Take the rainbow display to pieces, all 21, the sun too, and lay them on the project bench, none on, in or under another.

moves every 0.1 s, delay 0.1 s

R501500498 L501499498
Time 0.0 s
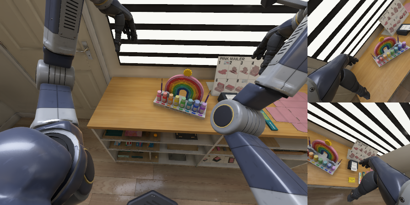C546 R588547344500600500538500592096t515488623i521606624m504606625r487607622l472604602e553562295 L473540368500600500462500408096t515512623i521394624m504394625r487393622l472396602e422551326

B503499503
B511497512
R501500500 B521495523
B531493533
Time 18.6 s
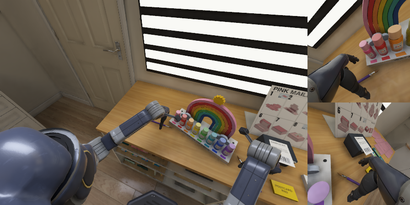C546 R614646295500600500599500515096t515487623i524606624m507606625r490540566l478539559e546633236 L514649357500600500463500407096t515512623i524394624m506394625r490460566l479461559e440623296

Le519512483
Le518510484
Le518508485
Le517506487
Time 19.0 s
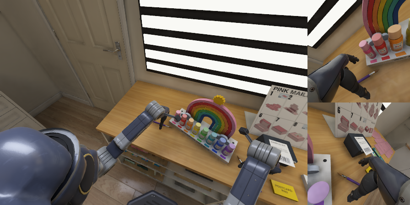C546 R614646295500600500599500515096t515487623i524606624m507606625r490540566l478539559e546633236 L514649357500600500463499407096t515512623i524394624m506394625r490460566l479461559e448629289

Le515505488
hold
hold
L499499500
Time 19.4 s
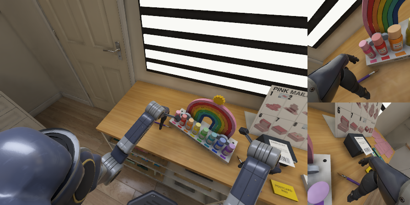C546 R614646295500600500599500515096t515487623i524606624m507606625r490540566l478539559e546633236 L514649357500600499463499407096t515512623i524394624m506394625r490460566l479461559e454631284

hold
hold
hold
R497494505502498501500t500509502i500492502m500496500 L498491500504505501500t500492501i500507501m500505500
R495487512504496502500t500517502i500484502m500488500e495496516 L497482501508509502500t500484501i500516501m500512500
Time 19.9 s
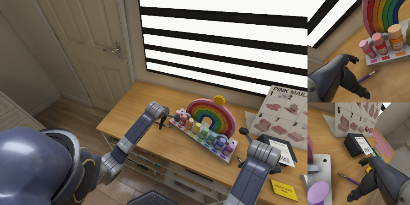C546 R614646295500600500599500515096t515487623i524606624m507606625r490540566l478539559e546633236 L514649357500600500463500407096t515512623i524394624m506394625r490460566l479461559e454631284

R492477520505494503500t500515501i500486501m500488500 L497474501510512502500m500512500
R490470525505493503500t500510500i500490500m500488500 L499470500511513502500t500495500i500505500m500511500
R491469524507492503500t500509499i500491499m500488500 L506469497511513502500t500498500i500502500m500505500
R493471520509490504500t500512500i500490500m500488500 L513470493511512502500m500504500
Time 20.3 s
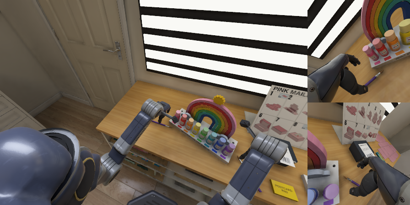C546 R611637303496600507597503523071t515504625i524589626m506593625r490540566l478539559e544629246 L513638359498599514448511415074t515497624i524409625m506407625r490460566l479461559e452631284

R494471519510488505500t500512500i500489500m500488500 L515475491511513503500
R494468521511487505500t500511500i500488500m500488500 L512482491512514503500
R493465524511487506500t500501500i500499500m500496500 L511485492512514502500
R492464525511487506500t500509499i500495499m500495499r500500499l500500499 L511486492512514502500
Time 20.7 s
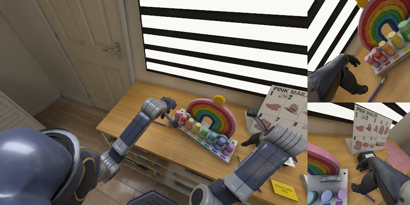C546 R607624313486597519592505540043t515518625i524576626m506577625r490540566l478539559e544624258 L519628356498595531432521430071t515496624i524410625m506411625r490460566l479461559e452630285

R493466525511487505500t500501500i500496500m500496500r500500501l501500500 L512485491512514502500
R493469523511488505500t500503500 L513484491513514502500
R494473520511488506500t501510498i500495499m500495499r500500499e505480522 L514483491513514503500
R493479519510488506500t502524493i499488497m499489496r500500497l500500498 L515482490512514503500
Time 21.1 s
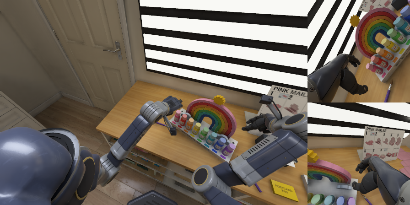C546 R604609325474592530582504558034t515522624i524571626m506571625r490540566l479539559e547615270 L525621354503588548418530451071t515496624i524411625m506411625r490460566l479461559e452631283

R490486521509489505500t500499500i500501500m500501500r499500500l499500500 L517482489512515502500
R487494523508491504500m500504501r500500501l500500501 L517482489512515502500
R488504518507493503500m500506502 L517482490512514503500
R490512510505495502500t499495501 L517483490512514503500
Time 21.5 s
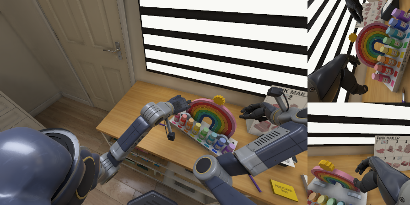C546 R599603334461585536571502571025t516529623i523568625m506569624r490540565l478539559e548610275 L532613350511578562409533476071t515496624i524411625m506411625r490460566l479461559e451630285

R495510503 L516484490512514502500
L515484491513514502500
L515486492513515502500
L515487493512515502500
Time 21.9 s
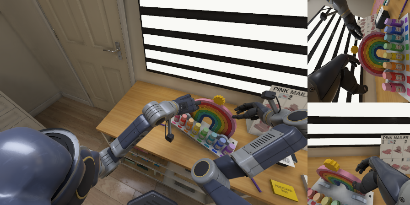C546 R596606337458582538567500574032t515523624i524570625m506571625r490540566l479539560e546612273 L540605347522566572405530502071t515496624i524411625m506411625r490460566l479461559e450629289

L514488493512514503500
L513489494512514503500
L516489493511514502500
L520487494511513502500
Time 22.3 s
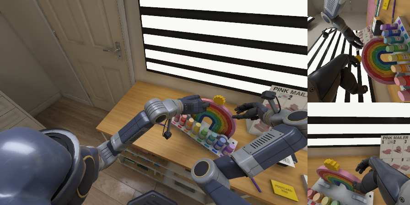C546 R596606337458582538567500574032t515523624i524570625m506571625r490540566l479539560e546612273 L547600344536553577407523528071t515496624i524411625m506411625r490460566l479461559e448625296

L526488494512513502500
L531491496512514502500
L530497500512514502500
L527502502512514502500
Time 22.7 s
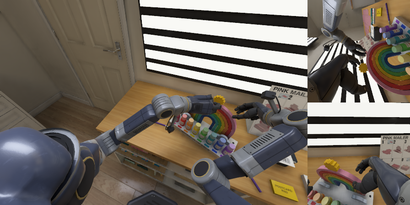C546 R596606337458582538567500574032t515523624i524570625m506571625r490540566l479539560e546612273 L558595343550541576414513549071t515496624i524411625m506411625r490460566l479461559e449619306

L523505503511513502500
L519504502509511502500
L511502501505506501500
hold
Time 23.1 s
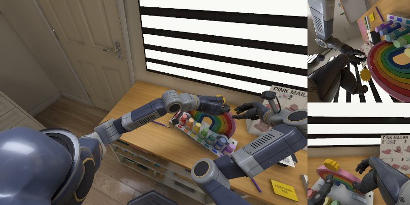C546 R596606337458582538567500574032t515523624i524570625m506571625r490540566l479539560e546612273 L569596344562532571425501566071t515496624i524411625m506411625r490460566l479461559e451611315

hold
hold
L499499499
hold
R500499500e509506495
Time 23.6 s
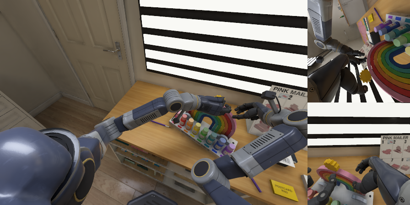C546 R596606337458582538567500574032t515523624i524570625m506571625r490540566l479539560e546612273 L570596344564531571426500567071t515496624i524411625m506411625r490460566l479461559e451610316

Re518512489
Re521514486
Re521513486
Re521511486
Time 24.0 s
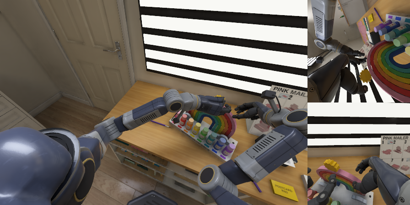C546 R596606338458583538567500574032t515523624i524570625m506571625r490540566l479539560e552616269 L570596344564531571426500567071t515496624i524411625m506411625r490460566l479461559e451610316

R500499499e521509486
Re521508486
Re520507486
hold
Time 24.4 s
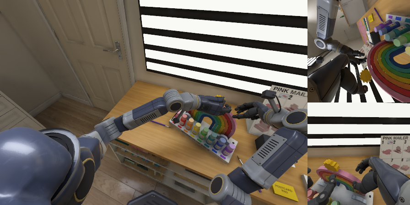C546 R596606337458583538567500574032t515523624i524570625m506571625r490540566l479539560e561621263 L570596344564531571426500567071t515496624i524411625m506411625r490460566l479461559e451610316

hold
hold
R496505501501500500500 L503501503
R494511503t500504500i500496500m500496500 L507503507
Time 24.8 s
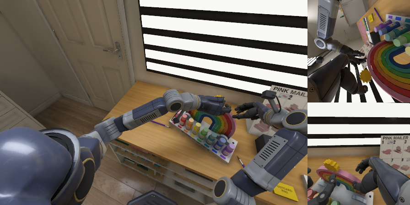C546 R596606338458582538567500574032t515523624i524570625m506571625r490540566l479539560e564622261 L571596345563531571426500567071t515496624i524411625m506411625r490460566l479461559e451610316

R493513504501499501500t500511500i500489500m500489500 L511504511
R492512504t501509498i500496499m500496499r500500499l500500499 L513505513t500495500i500504500m500504500
R495507502t500501500i500498500m500498500r499500500l500500499 L512505511t500488500i500512500m500512500
R498502500t500499500i500499500m500499500 L508503509t500488500i500512500m500512500
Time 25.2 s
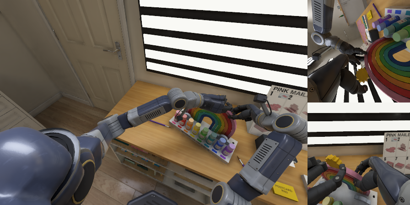C546 R593612340457581538567500575017t515532623i524564625m506564625r490540565l479539559e562624258 L576599350563531571426500567065t515494624i524413625m506413625r490460566l479461559e454608318

Rt501515496i499490498m500491498r500500499l500500499 L504501504t500489500i500511500m500511500
Rt503530487i498483494m500485493r500500497l500500497 Lt500493499i500502499m500503499r500500499
Rt504535483i497480492m499482491l501500497 Lt501480497i499508499m500508498r500500497l500500498
Rr500500497 Lt502465490i498515497m500515495l501500497
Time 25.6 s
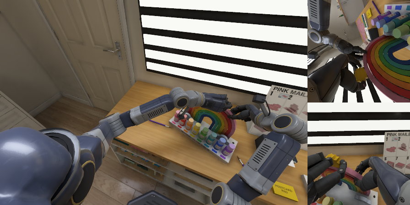C546 R593612340457581539567500575012t515534623i524562625m507562624r490540563l478539557e561624257 L577599352564531571426500567047t516484624i524423625m506422625r490460565l479461559e455607319

Ri496480492m499482491r500500497l501501498 Lt503463489i498518497m500518495r500500497
Rt504532484i496481492l501501498 Lt503461487i498522495m500522493r500500497l501499497
Rt504530486i497482493m499484492r500500497l500501498 Lt503463487r500500497
Rt504527488i498484494m498485494l500500498 Lt502466489i498519496m500520494r500500497l500500498
